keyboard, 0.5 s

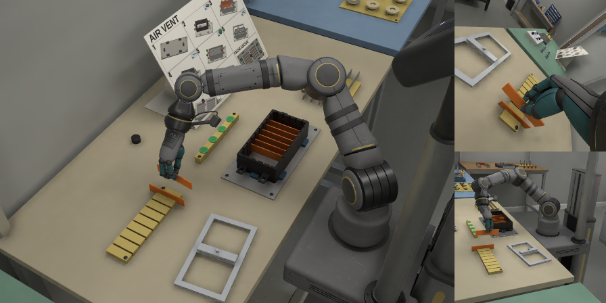R -146 961 873, -1 100 -1, -51 -1 -86, 0, tips 13 32 104, 20 46 105, 5 44 105. Base. Camera 1922, -1 71 70, 100 2 0

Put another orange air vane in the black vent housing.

> d105 r9 w49 k1 j1 x1
